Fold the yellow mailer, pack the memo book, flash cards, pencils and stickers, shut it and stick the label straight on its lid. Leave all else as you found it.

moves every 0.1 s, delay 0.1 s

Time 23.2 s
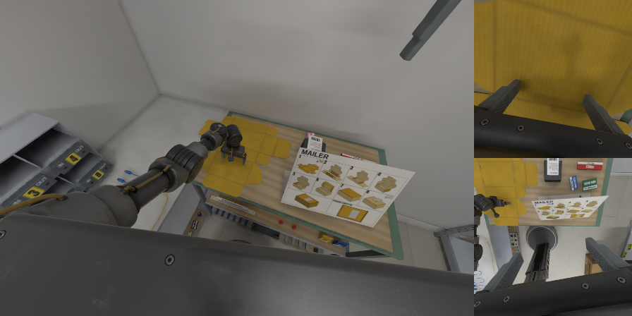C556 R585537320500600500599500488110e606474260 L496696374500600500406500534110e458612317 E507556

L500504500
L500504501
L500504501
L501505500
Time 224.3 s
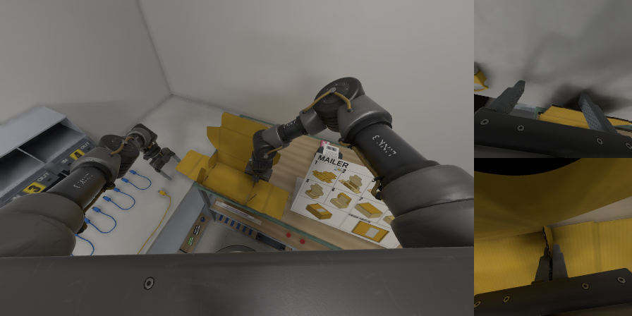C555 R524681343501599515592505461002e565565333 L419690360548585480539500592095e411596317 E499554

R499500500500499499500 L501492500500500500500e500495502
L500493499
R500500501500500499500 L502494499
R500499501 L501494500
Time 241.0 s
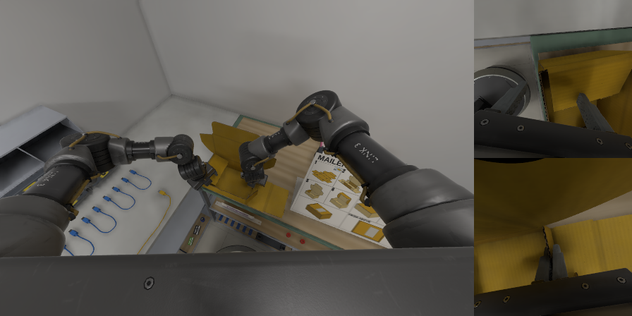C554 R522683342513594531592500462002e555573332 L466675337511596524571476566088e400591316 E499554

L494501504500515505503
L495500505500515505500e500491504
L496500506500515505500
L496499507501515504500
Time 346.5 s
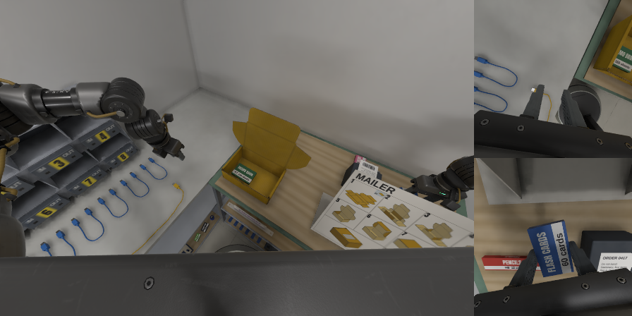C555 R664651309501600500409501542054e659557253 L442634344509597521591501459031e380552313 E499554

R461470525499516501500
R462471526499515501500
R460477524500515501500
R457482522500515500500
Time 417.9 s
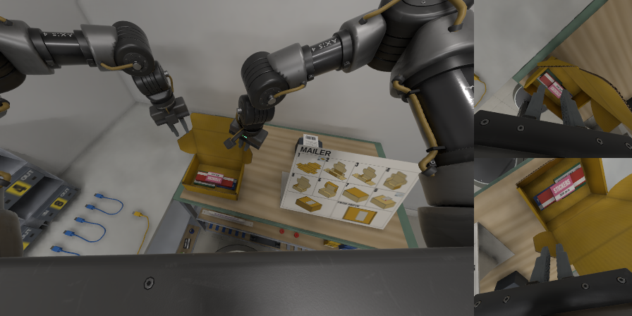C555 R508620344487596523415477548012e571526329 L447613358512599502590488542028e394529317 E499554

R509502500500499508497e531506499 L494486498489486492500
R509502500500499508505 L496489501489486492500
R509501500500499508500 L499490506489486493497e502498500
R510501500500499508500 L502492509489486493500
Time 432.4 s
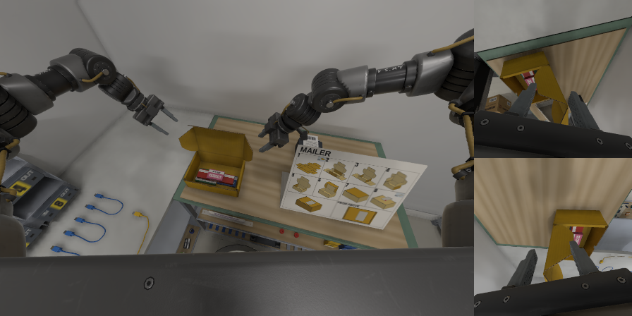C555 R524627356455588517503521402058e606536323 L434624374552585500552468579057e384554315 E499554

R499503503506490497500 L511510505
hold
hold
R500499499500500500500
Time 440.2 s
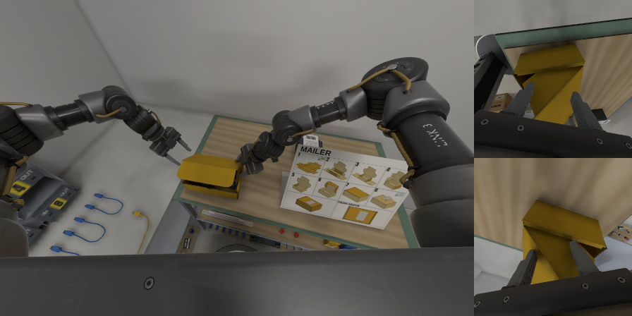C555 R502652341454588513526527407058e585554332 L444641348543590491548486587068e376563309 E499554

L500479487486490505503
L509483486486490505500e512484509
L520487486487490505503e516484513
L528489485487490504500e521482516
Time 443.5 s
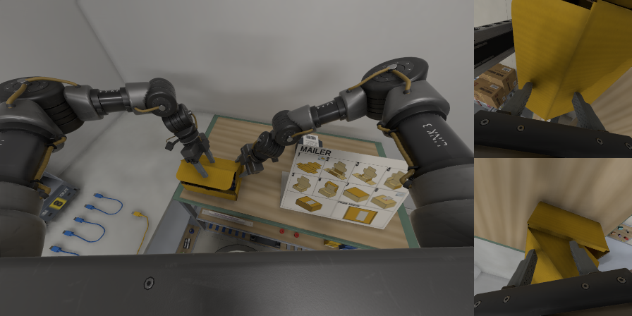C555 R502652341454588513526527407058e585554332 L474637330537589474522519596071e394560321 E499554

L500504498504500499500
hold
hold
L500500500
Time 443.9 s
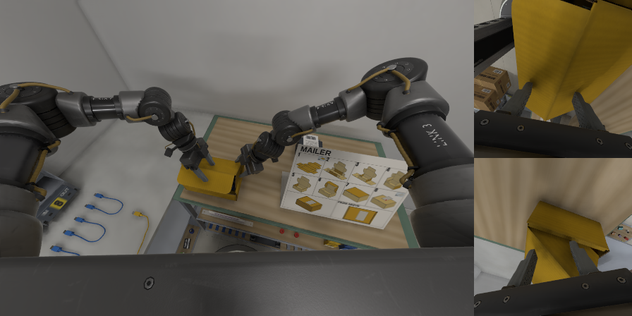C555 R502652341454588513526527407058e585554332 L474639329538590479522513597071e392560320 E499554

hold
R505494499
R514485497500500500493
R516482501498503500500
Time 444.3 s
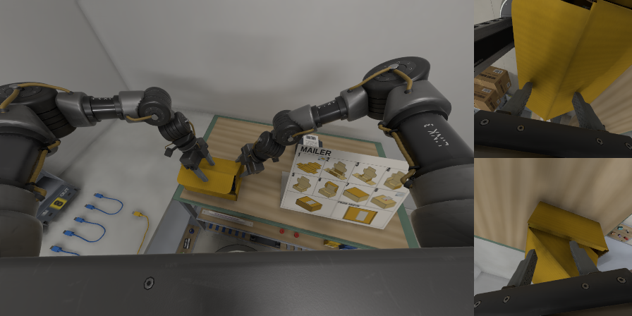C555 R504650341454588513526527407058e588552331 L474639328538590479522513597071e393560320 E499554

R509488509494507499486
R502495516491509499500
R498497518490510499493
R499497518490511499500
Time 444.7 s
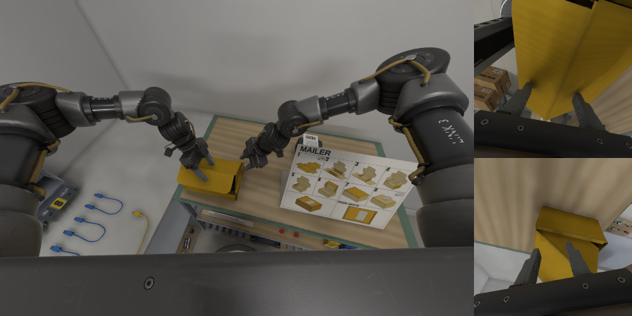C555 R506647346456590509517518403037e589550331 L474639329538590479522513597071e393560320 E499554

R499496518490511499493
R500497518490511499500
R499497517490511499493
R495500516491510499500
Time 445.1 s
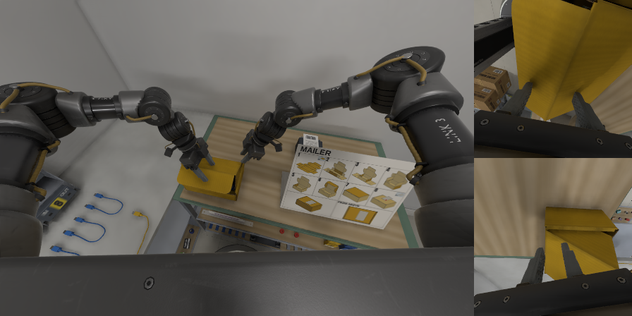C555 R506645353458591503502504400023e586550331 L474639329538590479522513597071e392560320 E499554

R489505516493509499492
R484510516493508499500
R482512517494507499494
R482511518494507499500
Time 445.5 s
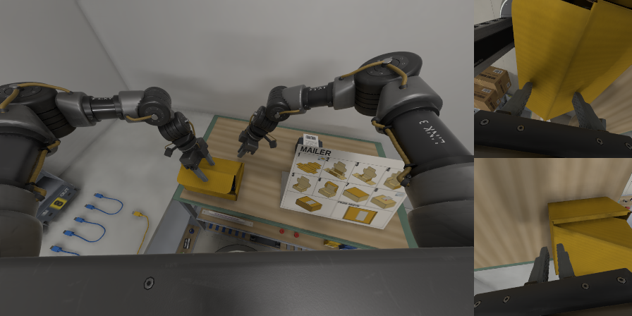C555 R501648359460591498491494401008e577553333 L474639329538590479522513597071e392560320 E499554

R483512517494507499492
R483511517494507499500
R483512516494507499500
R481514513495506500500
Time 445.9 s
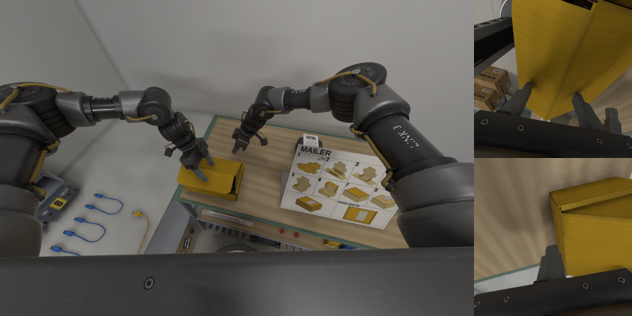C555 R494653366460592494481485403000e565559333 L474639329538590479522513597071e392560320 E499554

R479521508
R478525504
R478528502
R483522501
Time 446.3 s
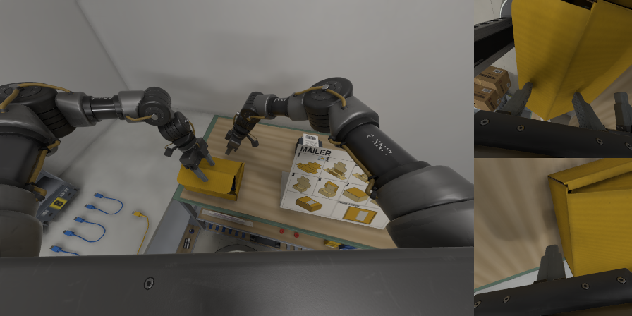C555 R486662368460591492479483404000e554567332 L474639329538590479522513597071e392560320 E499554

hold
R498502501
hold
hold
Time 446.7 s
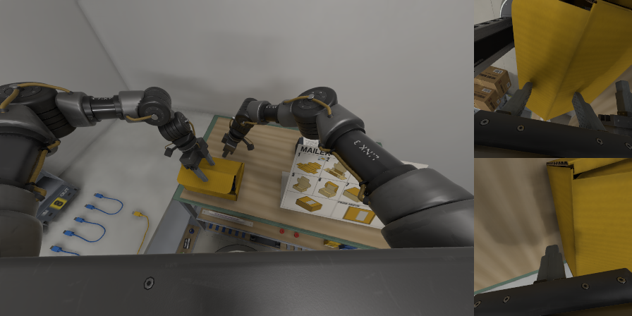C555 R484665368460591493479483404000e550570331 L474639329538590479522513597071e392560320 E499554

R497501498
R495502497 L500501500501500500496
R493503495500500499500 L501504500506500499500
R494503496 L501506501512500497492
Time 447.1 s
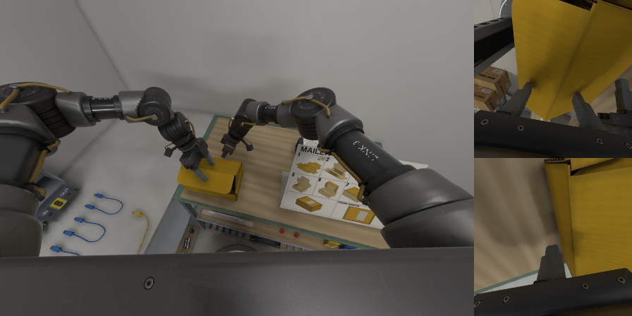C555 R482666367460591493478483404000e549571331 L474639329539590481522511597067e392560320 E499554

R495502497 L501506501515500496500
L501505503516500496496
L501506503516500497500
R501500500 L501507504516500497496
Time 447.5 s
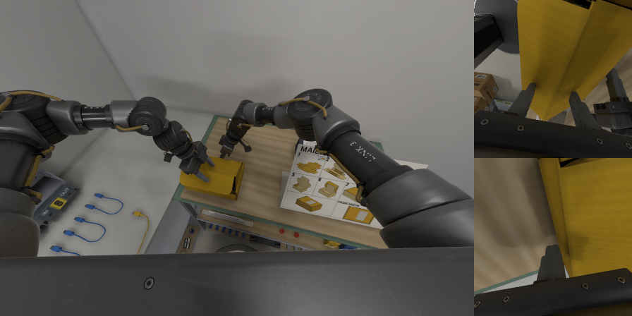C554 R481666367461592493478483404000e548571331 L475641330542591497522492597059e388563318 E499554

L502507503515500496500
L501506504515500496496
L501506503514500497500
L501505503513499497500
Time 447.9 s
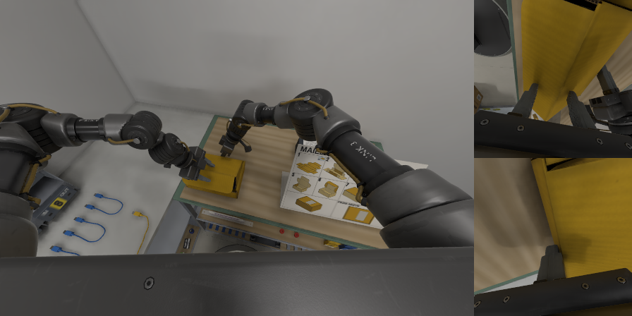C555 R481666367461592493478484404000e548571331 L475644331547587517522470593052e382569313 E499554

L500504503509499498500
hold
hold
hold
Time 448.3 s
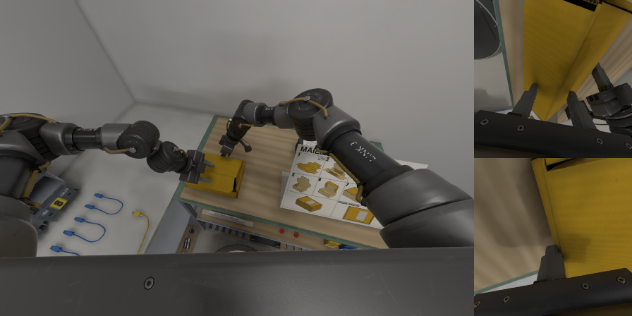C555 R481666367461592493478484404000e548571331 L475645331548584524520463591052e380572311 E499554

L501503503502500499500
L501505504504501499503
L501505504505500498500
L501502504506500499497
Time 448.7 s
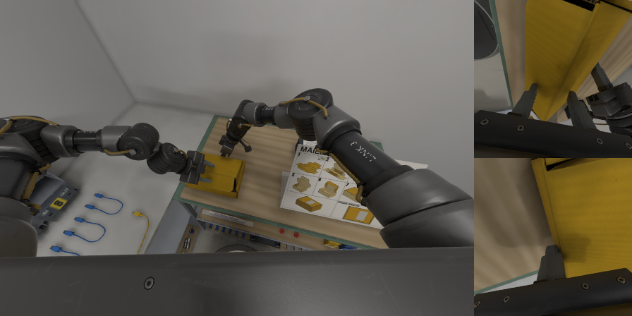C555 R481666367461592493478484404000e548571331 L475646332549583527520459589055e379574310 E499554

L501500504506500499500
L501499504506500499500
L500500504
hold
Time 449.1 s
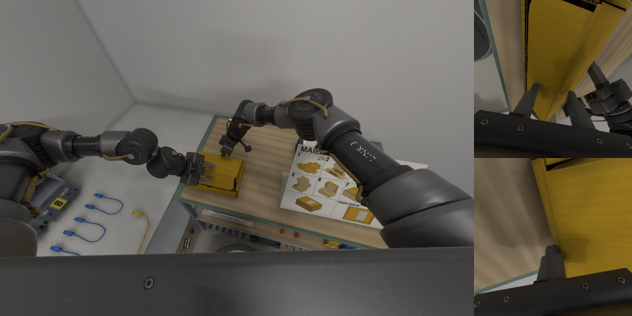C555 R481666367461592493478484404000e548571331 L475646332550580532520454586049e378576308 E499554

hold
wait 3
L501503500503500499500
L500506499505500498500
L500508498507500498500
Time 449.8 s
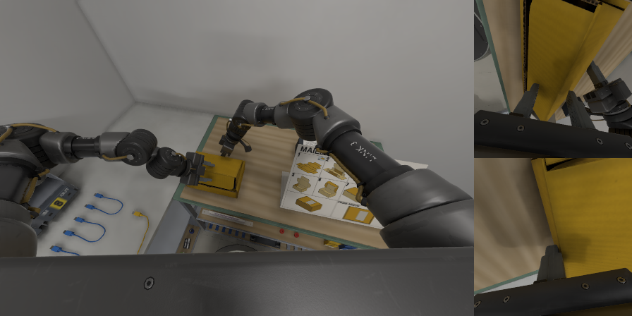C555 R481666367461592493478484404000e548571331 L475646332551579533519452585049e377578306 E499554

L500508499507500499497
L500508499507500499509
L500509499507500498500
L500509499506500498500
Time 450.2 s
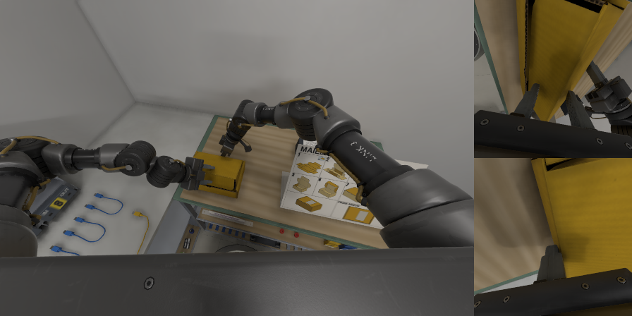C555 R481666367461592493478484404000e548571331 L475649331552575540519444581049e374585301 E499554

L500508499506500499500
hold
hold
hold
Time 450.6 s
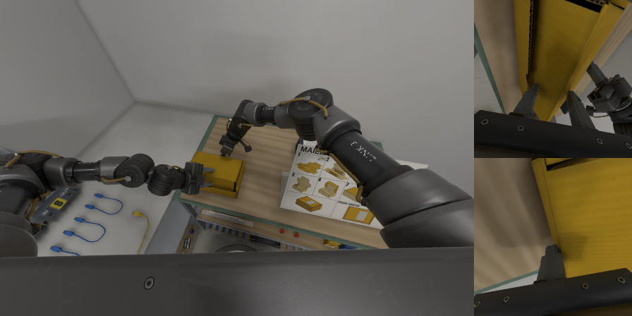C555 R481666367461592493478484404000e548571331 L475652331553572545518439577049e373589298 E499554

L500500501497500500500
L500499500493499500500
L500499499487499502500e511475522
L500500498483500504500
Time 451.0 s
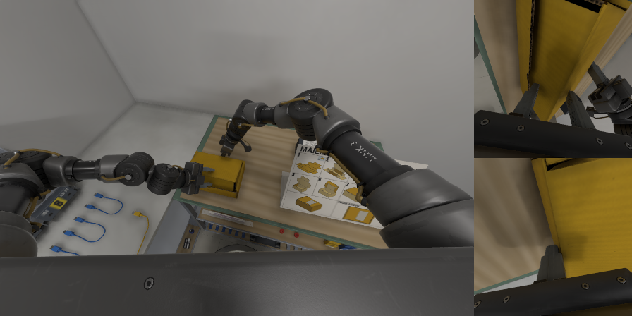C555 R481666367461592493478484404000e548571331 L475651330553574541518443581049e374585301 E499554

L500501498480500505500
L499502497479500505500
L500500500501500500500
L500499501
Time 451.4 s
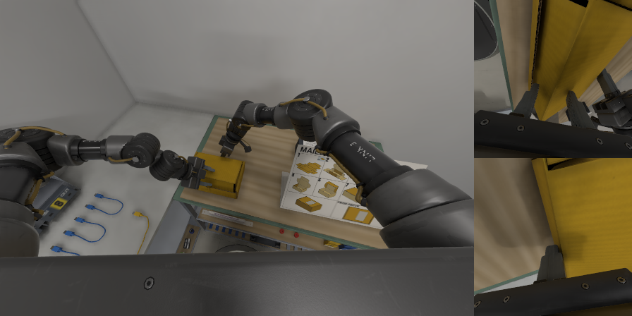C555 R481667366461592493478483404000e548571330 L474652330548585522520465592048e379578308 E499554

hold
hold
hold
hold
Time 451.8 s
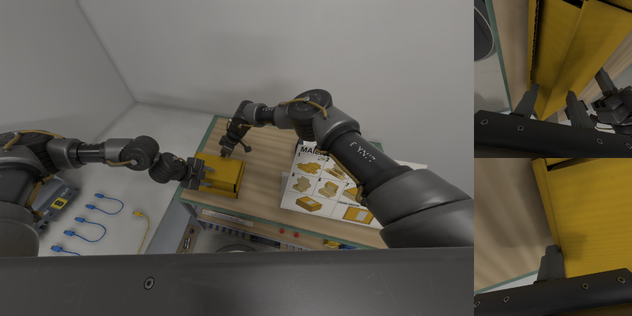C554 R481666366461592493478483404000e548571331 L475652330550581530519456588048e378580307 E499554

L501501500498500500500
L500503499495500501500
L499504499494500502500
L500504499493500502500
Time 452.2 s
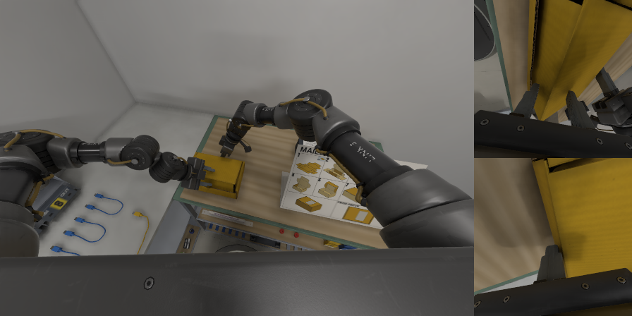C555 R481666366461592493478483404000e548571331 L475652330550583526520460589048e379579308 E499554

L500505499492500502500
L501505499492500502500
L500504499493500502500
L500504499493500502500
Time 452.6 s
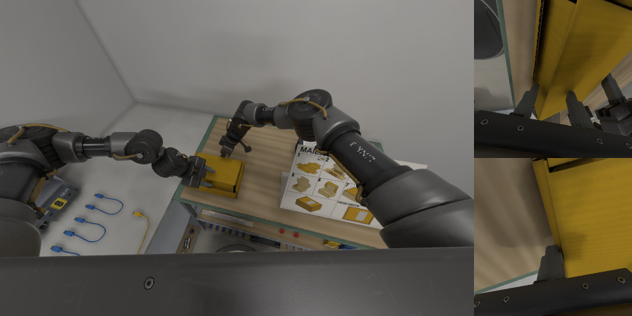C555 R481667366461592493478483404000e548571331 L475654330548586519520469593048e382577310 E499554

L500505499492500502500
L500505499492500502500
L500505499493500502500
L500505499493500501500
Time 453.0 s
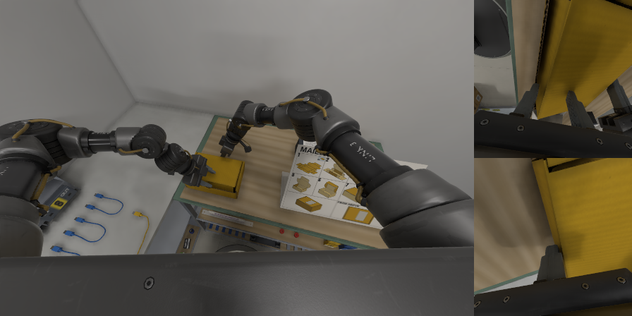C555 R481667366461592493478483404000e548571331 L474655329546588510521479595048e384576313 E499554

L501505499493500501500
L501504500492500502500
L501504500493500502500
L500504500493500502500
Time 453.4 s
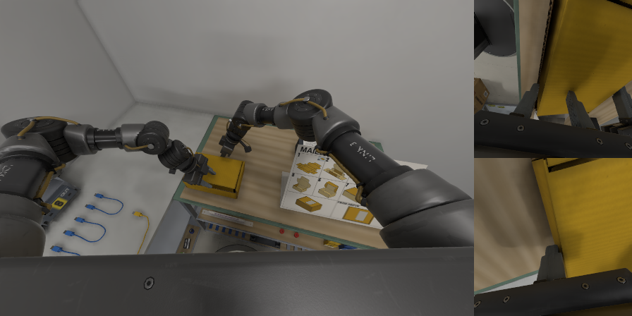C555 R481667366461592493478483404000e548571331 L475656329544590501521488597048e387576315 E499554

L500505499493500502500e509496506
L500504499492500502500
L500504499493500502500
R500500500 L500504499493500502500
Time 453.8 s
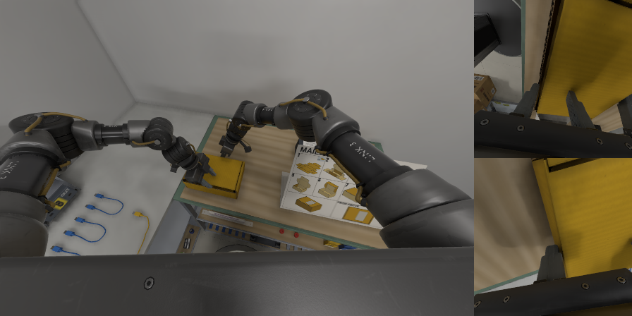C555 R481667366461592493478483404000e548572330 L475658329542591492521498598048e390575317 E499554

L500504499493500502500
L500504499492500501500
L500505498492500502500
L500505498493500502500
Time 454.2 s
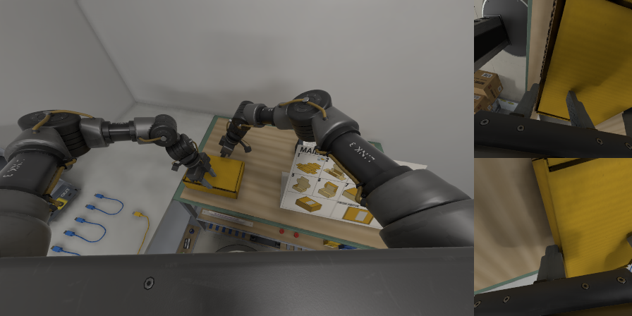C555 R481667366461592493478483404000e548572330 L474659329540590484521508597048e393575318 E499554

L500500499501500500500
hold
hold
hold
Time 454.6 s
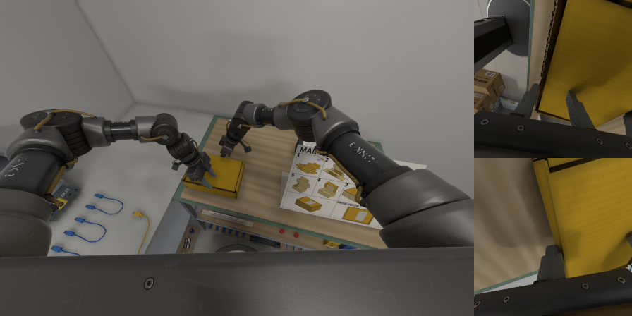C555 R481667366461592493478483404000e548572330 L474659328540590484521508597048e393575318 E499554

hold
hold
R501494505 L495494500499500501503
R502487509 L491487501499501500496
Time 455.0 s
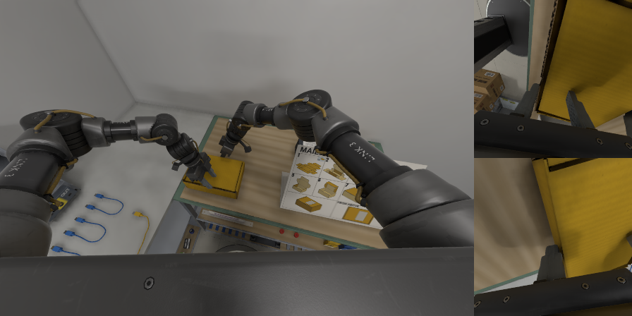C555 R481667366461592493478483404000e548571330 L474659328540590484521508597048e393575318 E499554

R506479507 L489481502
R511477501 L489481501500500500491
R515474498 L489480501
R517473497 L490481501
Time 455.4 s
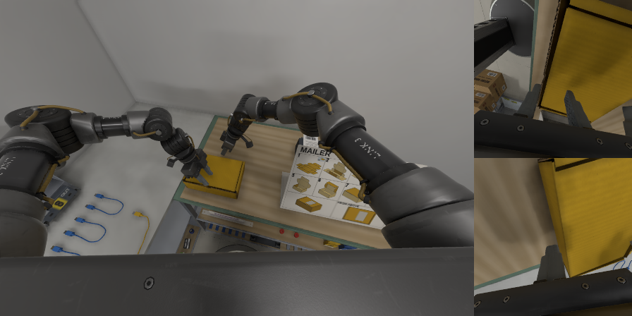C555 R484659369461592493478484404000e553564332 L470653329540590483521509597042e389570317 E499554

R516473497 L490481503
R514474497 L490482503
R509483498 L492487502
L496495501500500500503
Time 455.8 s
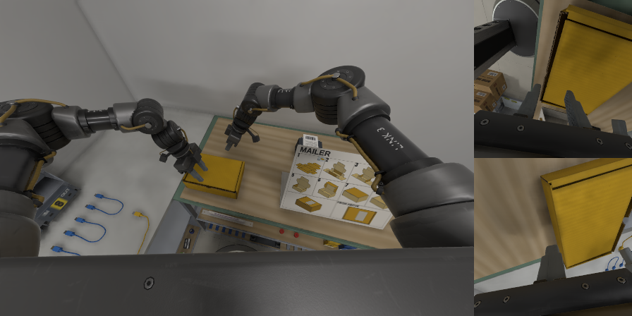C555 R490649368461592493478484404000e561557333 L466645330540590483521509597042e385565315 E499554

L500500500
R500500500
L501500500499500500495
hold
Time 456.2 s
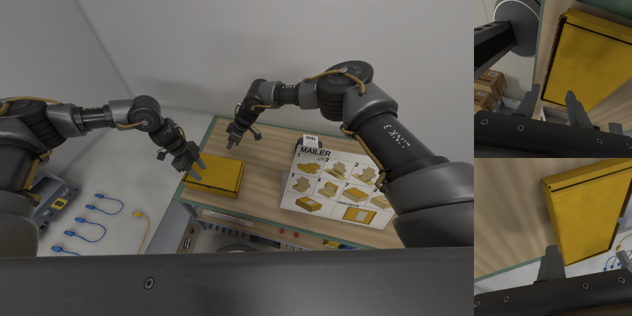C555 R490648367461592493478483404000e561557333 L466645330540590483521509597045e385565315 E499554

L500500499500500500500
hold
hold
hold
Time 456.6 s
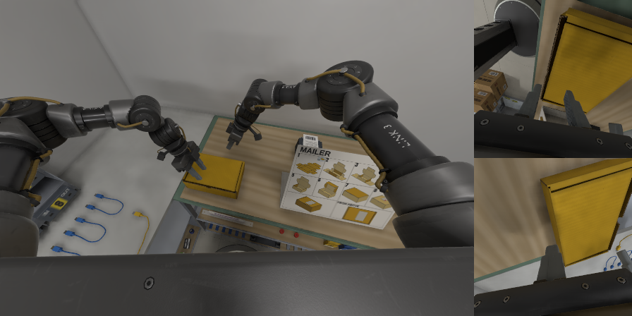C555 R490648367461592493478483404000e561557333 L466645330540590483521509597040e385565315 E499554

R500484492503500501500 L493487506507502499496
R501468484506500503500 L485475512513503498493
R503456480509500504500 L480465516518504497500
R503456478509500504500 L480465514518505497497e472478480
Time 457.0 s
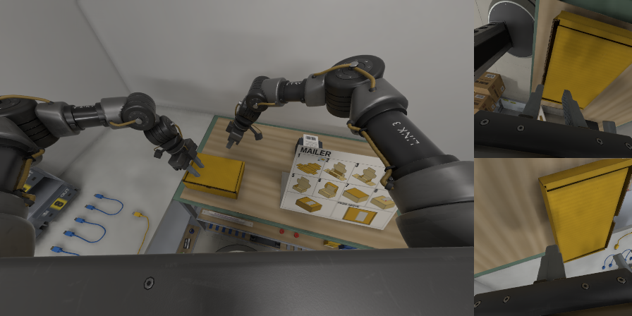C555 R490643364459591496478486403000e566553333 L463640332540591489523501597033e381562312 E499554

R503456478509499504500 L480464515518505497500
R504459478508499504500 L479466517518504497500
R505464475507498504500 L474475519518504497500
R505469471507498504500 L468485520518504497500
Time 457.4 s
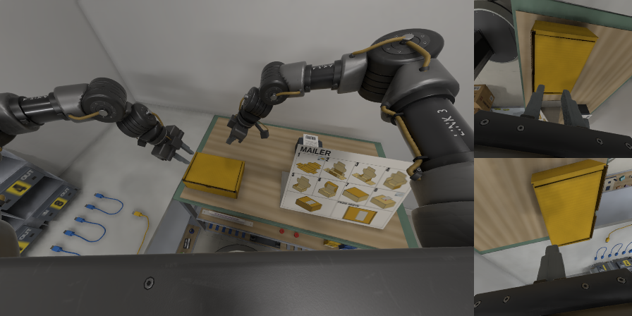C555 R492623355454588509479499402000e582539331 L454625339545589512529473592030e368554302 E499554

R505472469507497504500 L463491522518504497500
R504472470507497504500e517479492 L463493524517504497500
R503472470507497504500 L463494525518504497500
R503471469507497504500 L463494525518504497500
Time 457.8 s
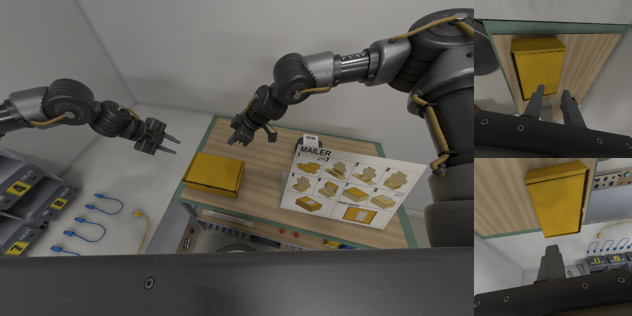C555 R494612344449584516483508402000e589532328 L440622348549582529533452581030e357556289 E499554

R503473468507497503500 L463494523518504497500
R504472468507497503500 L463492524518504497500
R504473468507497504500 L463491523518504497500
R504474470507497504500 L463490523518504497500
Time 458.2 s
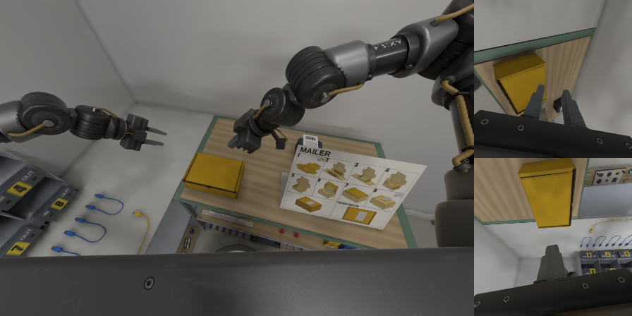C555 R495601331444580522486517402000e593525324 L426619358554571545535433565030e350560276 E499554

R503484480 L463491522518505496500
R501493492 L462491522518505496500
R500500499 L461492523518504497500
L464493522517503497500
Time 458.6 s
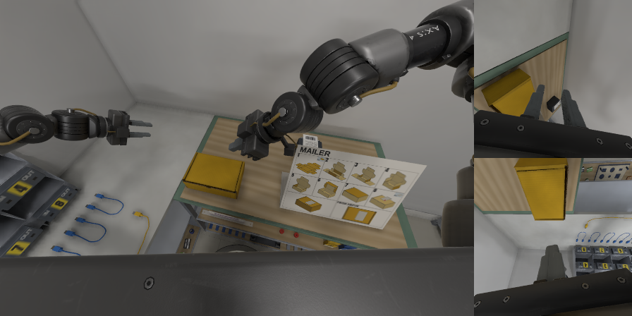C554 R496596325441577525487522403000e594521323 L411615366561556556535418545030e347562269 E499554

L477496514512502498500e498501495
L490498505
hold
hold
